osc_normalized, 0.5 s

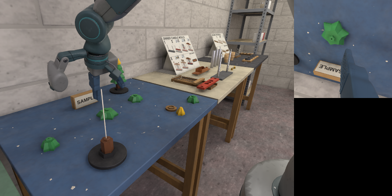R 602 235 909, 40 -9 -91, -5 99 -12, 84. Camera 66 435 1125, 73 -56 -38, -61 -79 1

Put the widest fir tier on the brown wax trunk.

[0.010, -0.008, -0.238, -0.016, 0.007, -0.010, -0.86]
